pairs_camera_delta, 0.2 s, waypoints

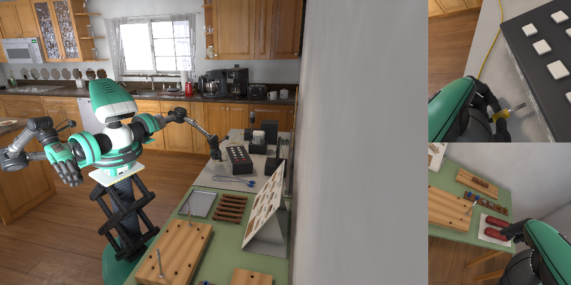R -533 127 996, 4 92 38, 80 20 -57, 96, tips 15 -12 123, 21 106 124, 4 106 125, -13 107 122, -28 104 102. L 51 142 1915, 34 92 18, 18 12 -98, 2, tips 19 -34 106, 18 -57 108, 7 -45 63, -10 -43 56, -22 -42 51. Base. Camera 899, -3 -92 -38

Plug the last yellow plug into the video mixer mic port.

R: position x=+0 y=+0 z=+0 | L: position x=+6 y=+1 z=+1 rotation rx=-0.3 ry=+1.5 rz=+0.2 grip=-2 thumb thumb_x=+1 thumb_y=-6 thumb_z=-3 index index_x=+1 index_y=+8 index_z=-4 middle middle_x=+0 middle_y=+0 middle_z=+1 ring ring_x=+0 ring_y=+0 ring_z=+0 little little_x=+0 little_y=+0 little_z=+0 | base forward=+0 left=+0 turn_left=+0.0
